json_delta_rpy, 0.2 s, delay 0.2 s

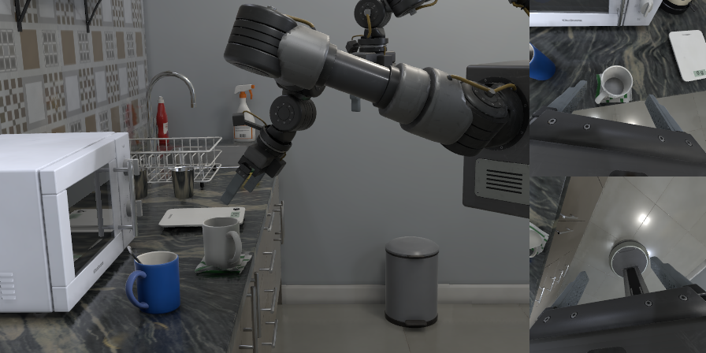R 454 53 321, 0 0 -100, 0 -100 0, 110. L 503 425 169, 54 27 -80, 44 -90 0, 104. Camera -552 1252 482, 74 -63 -21, -65 -76 -3

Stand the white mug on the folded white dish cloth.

{"done": true}
